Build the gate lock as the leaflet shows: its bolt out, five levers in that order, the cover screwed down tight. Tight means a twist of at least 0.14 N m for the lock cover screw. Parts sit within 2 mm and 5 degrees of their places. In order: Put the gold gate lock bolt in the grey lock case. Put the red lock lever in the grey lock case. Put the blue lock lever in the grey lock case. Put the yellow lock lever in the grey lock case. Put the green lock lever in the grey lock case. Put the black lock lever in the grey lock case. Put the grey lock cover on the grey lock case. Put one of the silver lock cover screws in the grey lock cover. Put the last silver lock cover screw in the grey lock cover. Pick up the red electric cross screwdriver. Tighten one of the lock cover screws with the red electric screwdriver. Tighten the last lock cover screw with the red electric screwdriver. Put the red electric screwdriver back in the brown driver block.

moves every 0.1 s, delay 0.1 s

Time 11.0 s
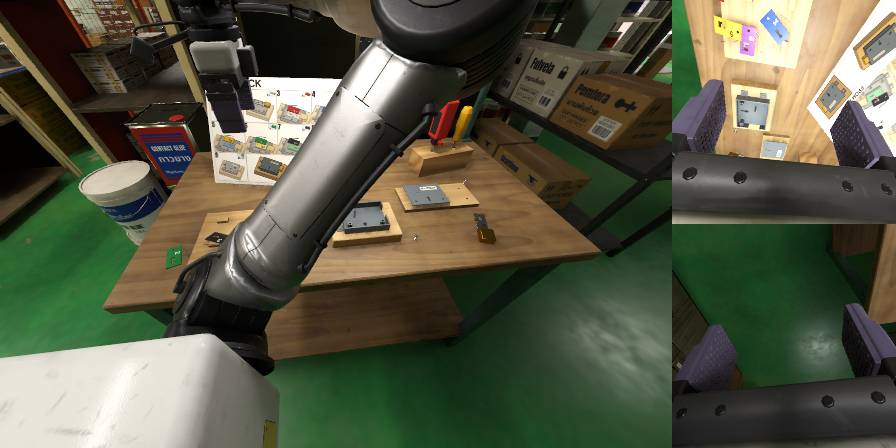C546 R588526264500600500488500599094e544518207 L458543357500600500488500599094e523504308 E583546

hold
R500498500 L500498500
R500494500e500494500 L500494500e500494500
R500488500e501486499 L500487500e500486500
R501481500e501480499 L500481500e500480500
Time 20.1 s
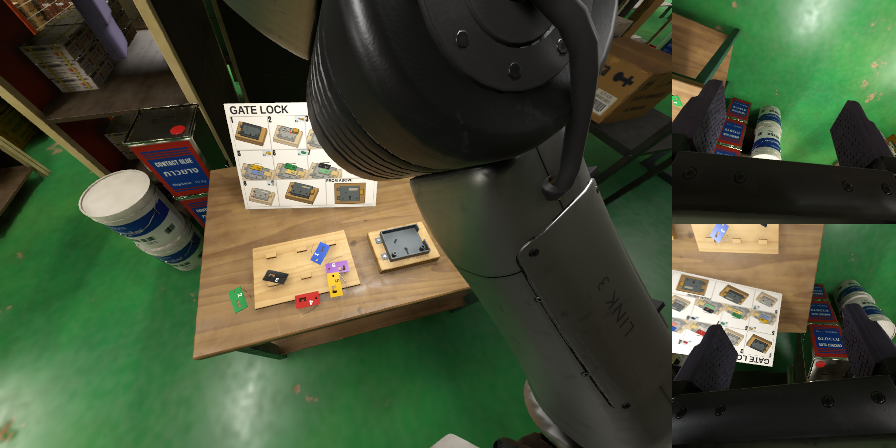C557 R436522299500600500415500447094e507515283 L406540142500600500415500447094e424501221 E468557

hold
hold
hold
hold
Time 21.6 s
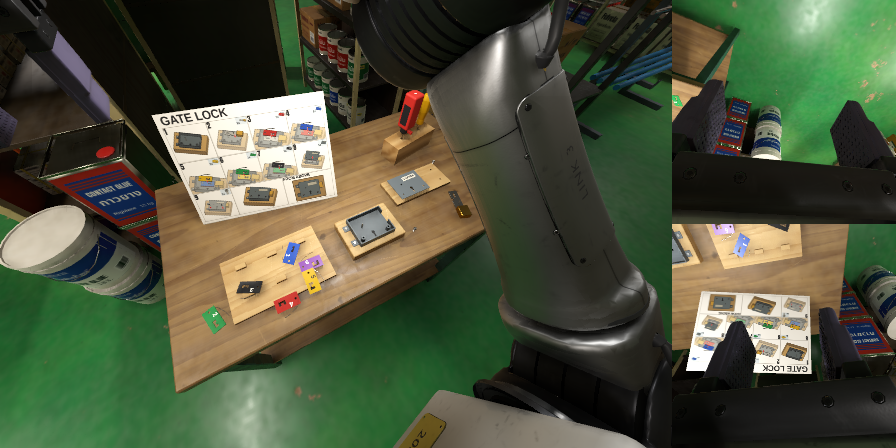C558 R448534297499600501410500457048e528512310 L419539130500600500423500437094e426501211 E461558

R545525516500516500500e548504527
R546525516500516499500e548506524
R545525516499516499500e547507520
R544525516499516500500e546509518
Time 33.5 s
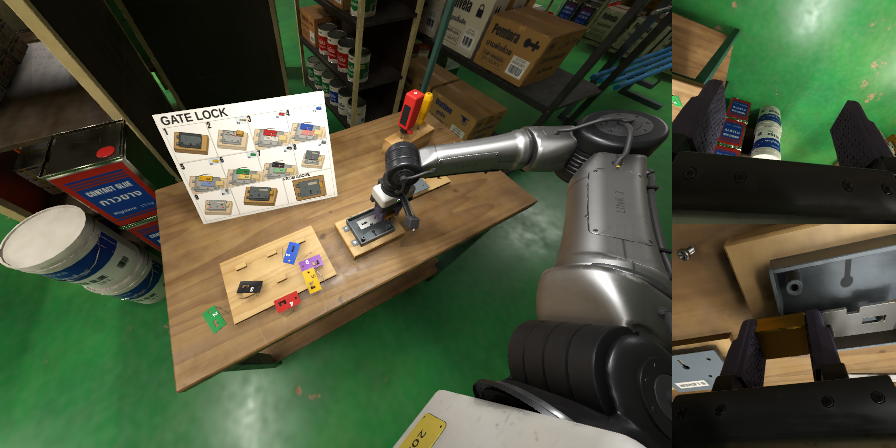C558 R538634343500600500410500456037e615567328 L419540130500600500423500437094e426501211 E461558

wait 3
R500500500
hold
R500501501
hold
R500502501
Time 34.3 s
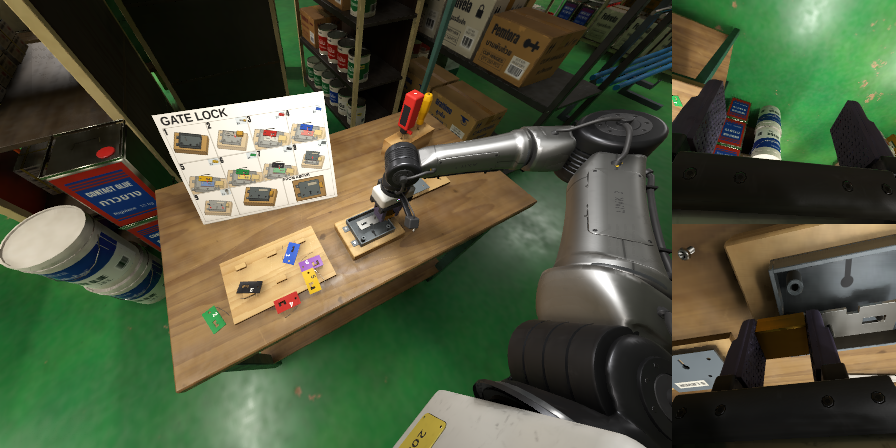C558 R538634343500600500410500455037e615567328 L419540130500600500423500437094e426501211 E461558

R500503500
R500504499
R500504500
R500504500
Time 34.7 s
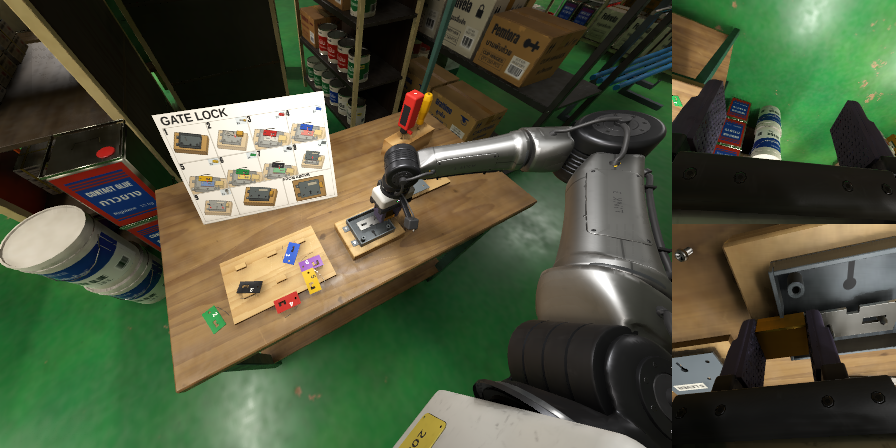C558 R538636343500600500410500455037e615567328 L419540130500600500423500437094e426501211 E461558

R500504500
R500504500
R501504500
hold
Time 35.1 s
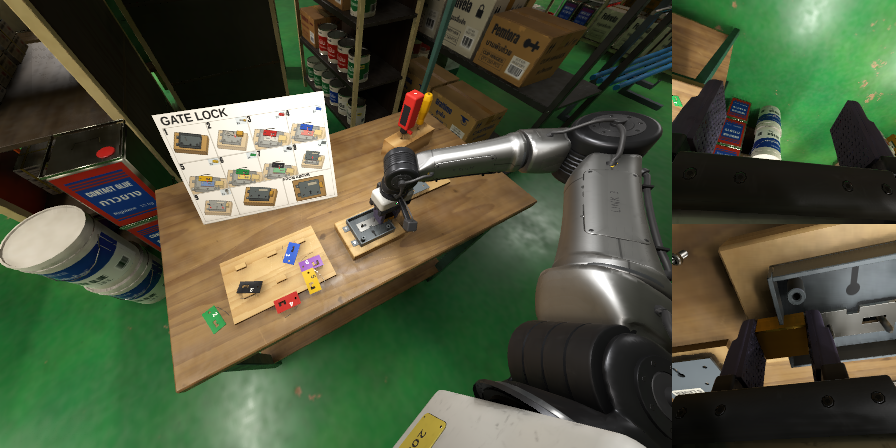C558 R538638343500600500410500455037e614568329 L419540130500600500423500437094e426501211 E461558

R500501500
hold
hold
R500500500500501500515
R500500500500501500505
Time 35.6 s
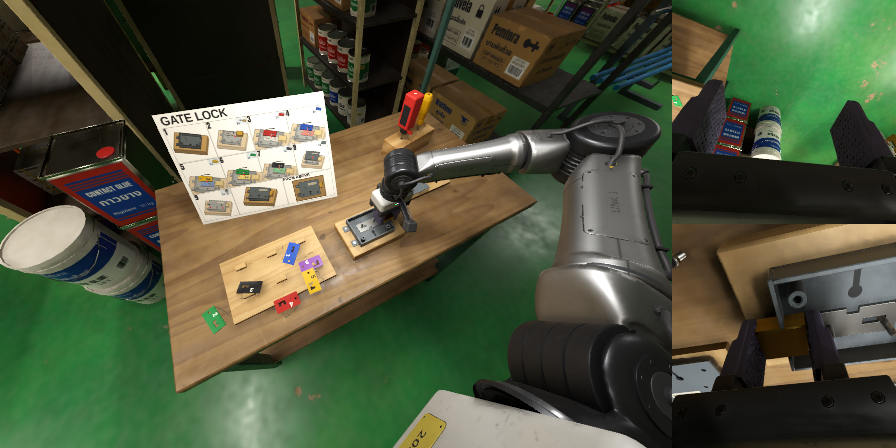C558 R538639343499600500410500456037e615568329 L419540130500600500423500437094e426501211 E461558

hold
hold
R500500500
hold
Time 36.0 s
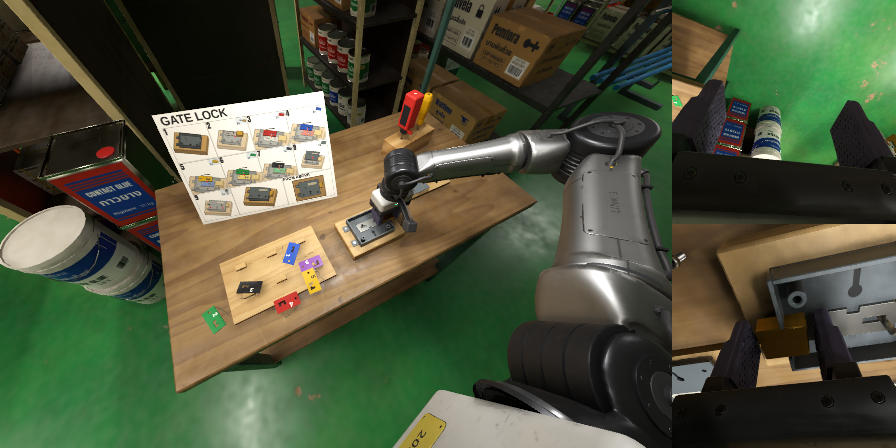C558 R538639343499600500410500456051e614568329 L419540130500600500423500437094e426501211 E461558

hold
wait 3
R501500500
R502501500
R502501500
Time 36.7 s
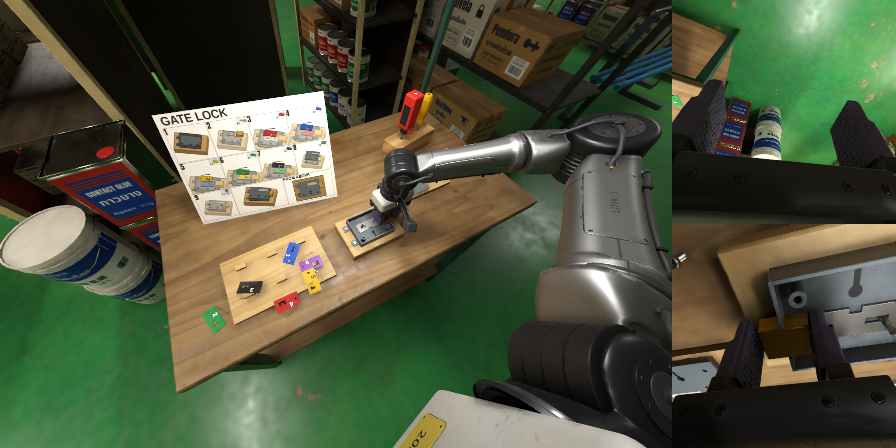C558 R538639343499600500410499456043e615568328 L419540130500600500423500437094e426501211 E461558

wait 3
R500501499
hold
hold
R500495500
R500489500
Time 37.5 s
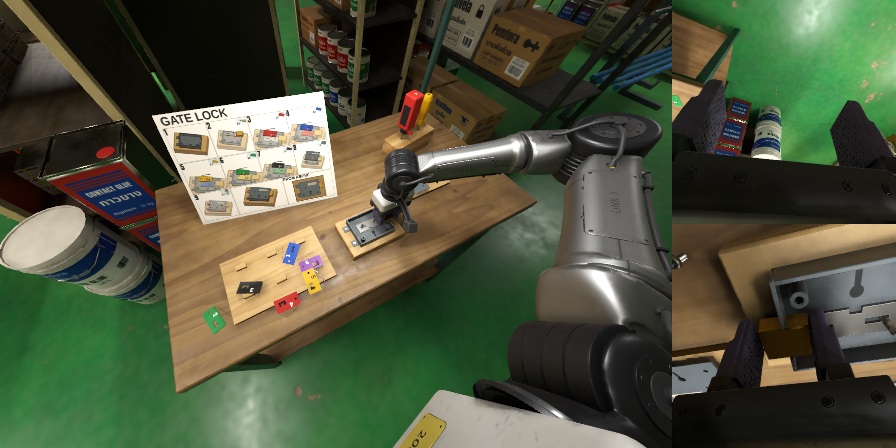C558 R538638343499600500410499456042e615568328 L419540130500600500423500437094e426501211 E461558

R499482500
R497478498500498499495
R487480488501491498500
R475487475502482497500e476487513
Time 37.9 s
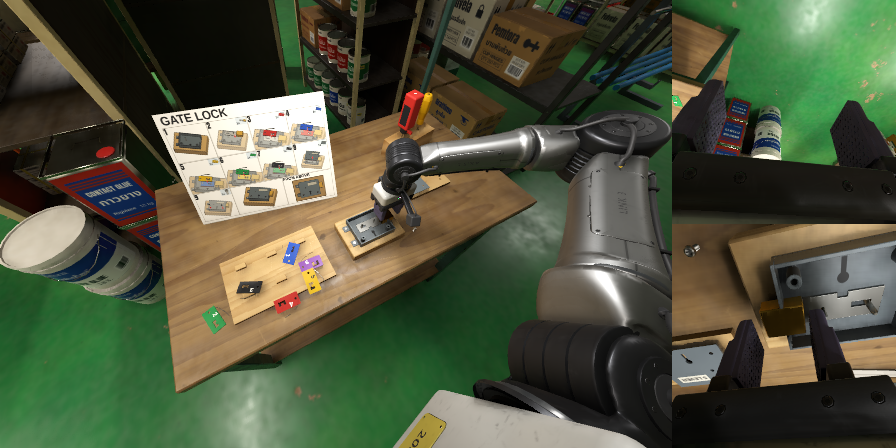C558 R536630340501600500413501451037e614566329 L419540130500600500423500437094e426501211 E461558

R465493467503477497500e464485518
R460496464503474497500e452486520
R459499464502473497500e445487519
R459501465502473496500
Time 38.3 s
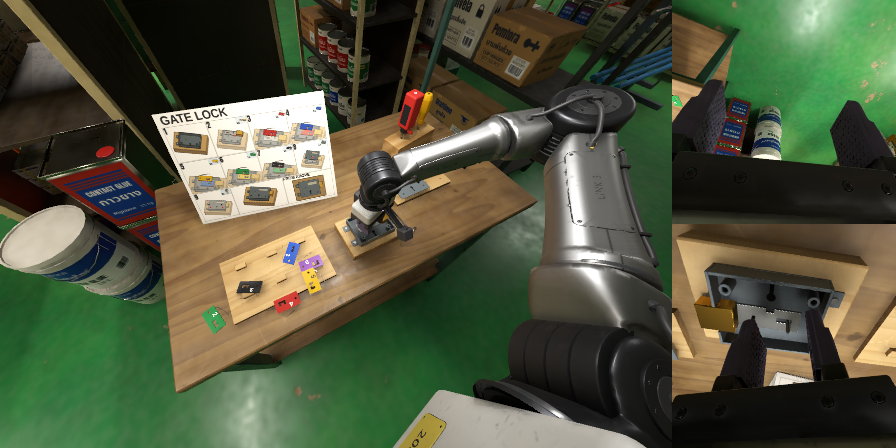C558 R520627326504600506437507423037e595559337 L419539130500600500423500437094e426501211 E461558

R460501467502474496500
R460501466502474497500
R459501464503473498500e436492504
R459501461504473499500e433492499
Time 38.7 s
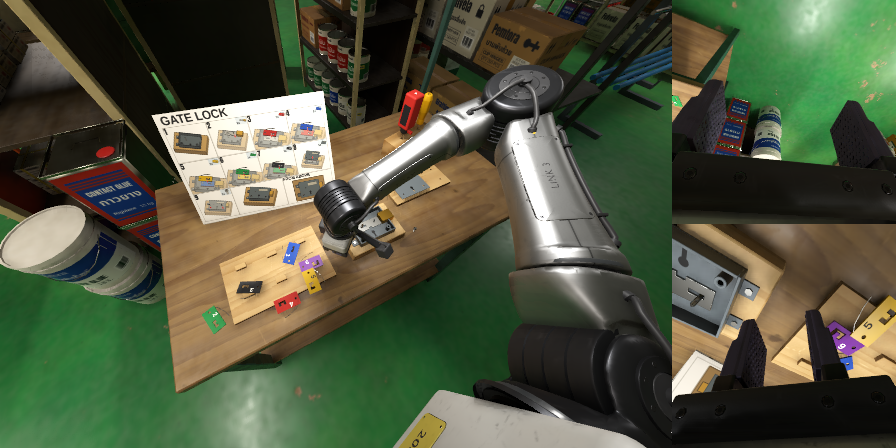C558 R504628313506599511467513406037e575557341 L419539130500600500423500437094e426501211 E461558

R458500461504474500500e434493494
R458500462504474500500
R459500461504473499500
R459501461504473499500
